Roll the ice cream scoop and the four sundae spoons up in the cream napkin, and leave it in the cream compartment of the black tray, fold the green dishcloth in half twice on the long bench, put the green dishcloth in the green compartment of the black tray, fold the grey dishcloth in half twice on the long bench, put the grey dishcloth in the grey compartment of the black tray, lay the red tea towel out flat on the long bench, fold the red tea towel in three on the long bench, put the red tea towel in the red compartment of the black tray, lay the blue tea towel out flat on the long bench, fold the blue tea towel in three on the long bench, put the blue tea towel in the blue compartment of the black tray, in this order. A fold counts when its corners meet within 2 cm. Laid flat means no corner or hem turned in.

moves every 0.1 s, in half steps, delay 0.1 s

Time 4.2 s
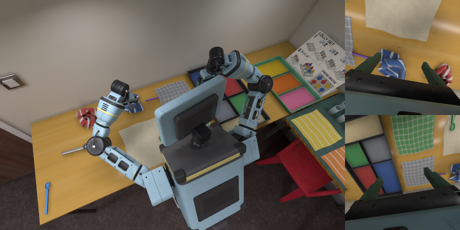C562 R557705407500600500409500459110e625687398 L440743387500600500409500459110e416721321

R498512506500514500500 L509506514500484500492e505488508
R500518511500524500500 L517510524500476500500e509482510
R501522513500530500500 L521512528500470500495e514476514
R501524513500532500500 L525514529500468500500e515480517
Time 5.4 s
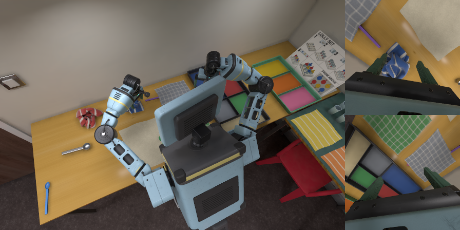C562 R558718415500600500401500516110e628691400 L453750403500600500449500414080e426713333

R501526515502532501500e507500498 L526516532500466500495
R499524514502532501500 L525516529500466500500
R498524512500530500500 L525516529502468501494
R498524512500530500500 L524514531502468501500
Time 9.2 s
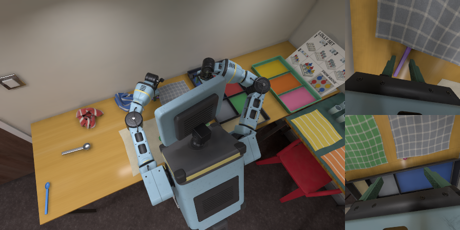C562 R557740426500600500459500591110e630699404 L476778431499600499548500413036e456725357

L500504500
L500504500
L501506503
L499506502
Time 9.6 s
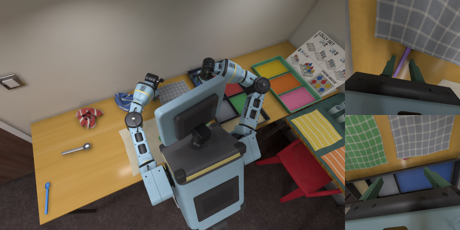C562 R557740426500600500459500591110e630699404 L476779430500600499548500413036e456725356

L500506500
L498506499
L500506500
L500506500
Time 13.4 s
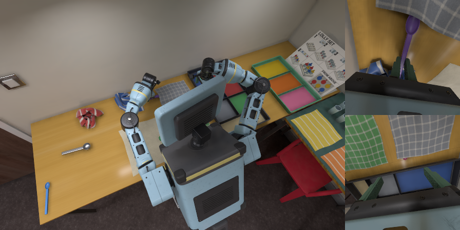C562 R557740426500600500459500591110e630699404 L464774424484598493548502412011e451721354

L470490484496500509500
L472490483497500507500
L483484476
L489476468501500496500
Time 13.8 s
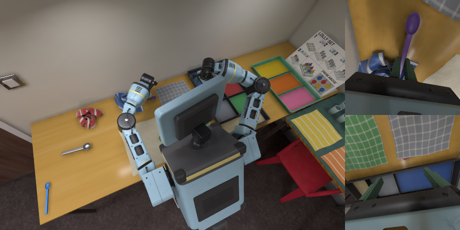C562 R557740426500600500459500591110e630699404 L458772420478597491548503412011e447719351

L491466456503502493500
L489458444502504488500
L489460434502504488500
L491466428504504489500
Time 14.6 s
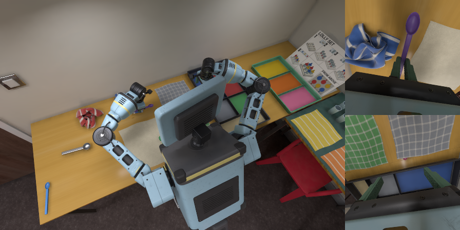C562 R557740426500600500459500591110e630699404 L455760393490599497544502410011e423714330

L502496417501504492500e460498433
L501496419501502492500
L501496419501502492500
L503496422503502493500
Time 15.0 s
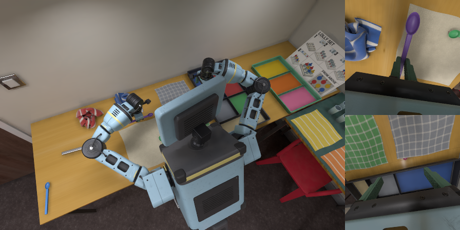C562 R557741426500600500459500591110e630699404 L455759374496600499542501409011e414714315

L504498435502502494500
L501500453500502496500
L501500477
L501500492499500497500
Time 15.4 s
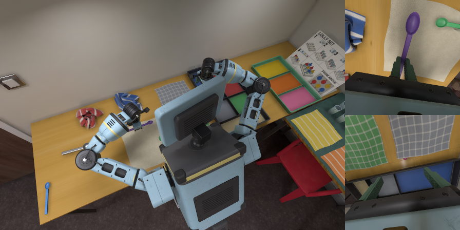C562 R557740426500600500459500591110e630699404 L455759362499600501541501409011e409716302

hold
hold
R484506498
R465516497
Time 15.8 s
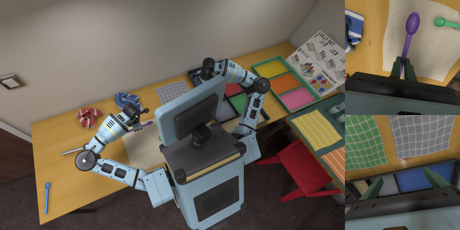C562 R557741426500600500459500591110e630699404 L456759361500600500541500409011e409717301

R441524498
R423530498500500500496
R413532498
R413532498e420498512
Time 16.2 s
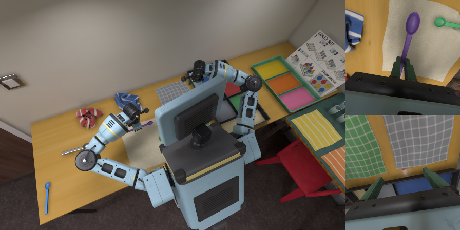C562 R543746426500600500459500591106e620700407 L456759361500600500541500409011e409717301

R413534498
R416536500
R418536500
R418534500502500501496
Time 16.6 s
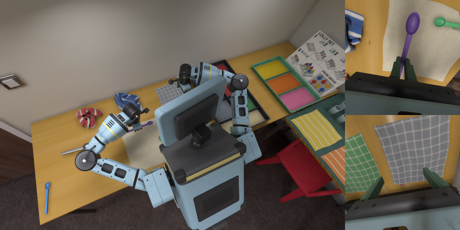C562 R524754426500600500459500591106e602701409 L456759361500600500541500409011e409717301

R419536499
R419538499
R419536499499500502500
R422538497
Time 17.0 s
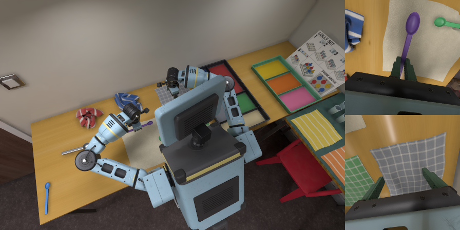C562 R507762425500600500459500591102e584706409 L456759361500600500541500409011e409717301

R436552499
R455568500502500501503
R478564500
R496548500500500500495e494520504
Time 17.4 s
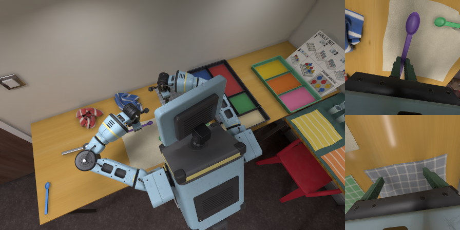C562 R494774425500600500459500591105e569714406 L456759361500600500541500409011e409717301

R502526501e499506502
hold
hold
hold
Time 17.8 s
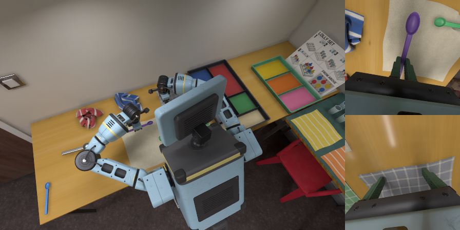C562 R494778425500600500459500591100e569716406 L456759361500600500541500409011e409717301

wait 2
R500500500
R500502500
R500504500
R500506500
R498504499
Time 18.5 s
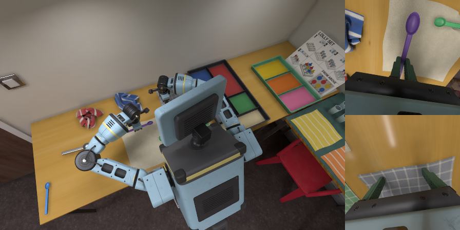C562 R494779425500600500459500591100e569716406 L456759361500600500541500409011e409717301

R493504495
R488504493
R483504493
R478504489
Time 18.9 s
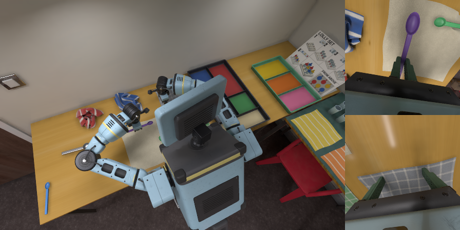C562 R493780424500600500459500591100e567717406 L456759361500600500541500409011e409717301

R475504488
R475504488
R475504488
R475504488
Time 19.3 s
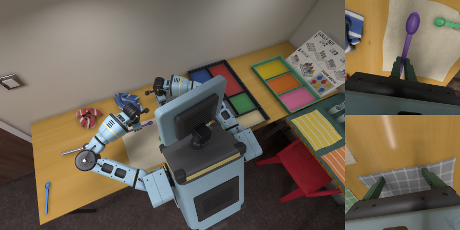C562 R487780422500600500459500591100e562718403 L456759361500600500541500409011e409717301

R473504487
R473504487
R473504487
R475504488
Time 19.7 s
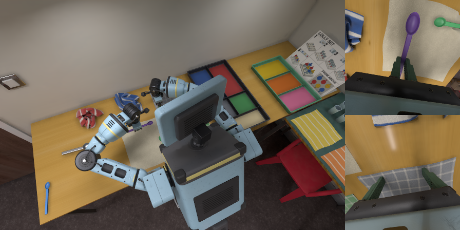C562 R482780420500600500459500591100e557719400 L456759361500600500541500409011e409717301

R475504488
R476504489
R481504488
R486504492
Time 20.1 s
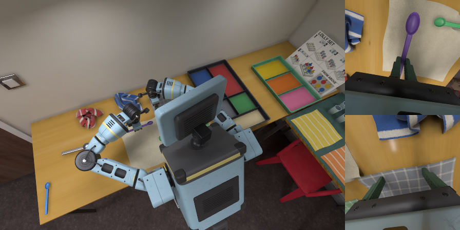C562 R477780417500600500459500591100e551720396 L456759361500600500541500409011e409717301

hold
hold
hold
R498484499
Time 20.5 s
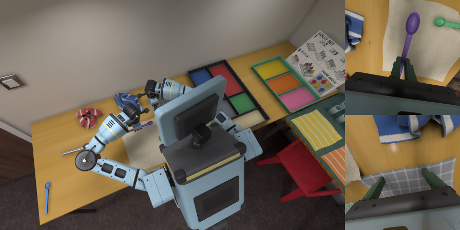C562 R476780417500600500459500591100e549721395 L456759361500600500541500409011e409717301

R503464499500500500493
R523450501
R551450502500500500487
R570464508
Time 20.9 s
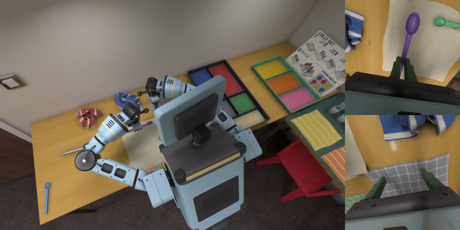C562 R479772417500600501459500591086e552717396 L455759361500600500541500409011e409717301

R581480512500500500490
R587490512
R588492511498500499489
R586490510
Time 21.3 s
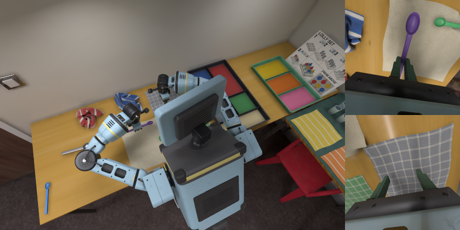C562 R497767419500600501459499591065e570710406 L456759361500600500541500409011e409717301

R584490509498500499490
R584490509e585486514
R584492509500500500489e583484508
R583492508
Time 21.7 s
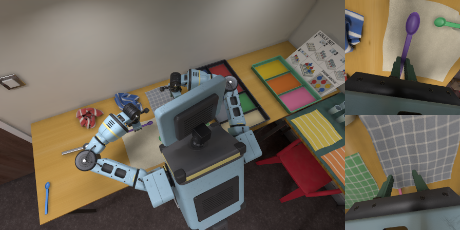C562 R515765421499600500459499591044e589707410 L456759361500600500541500409011e409717301

R581494508498500499497
R581508512
R576520514
R563524509501500498500
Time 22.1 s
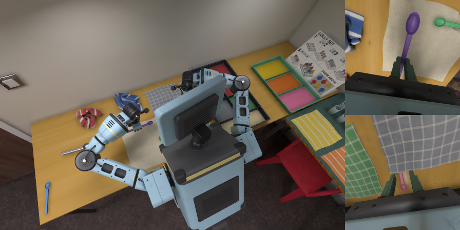C562 R533766423499600500459500591036e607707411 L456759361500600500541500409011e409717301

R543520504
R521512502
hold
hold
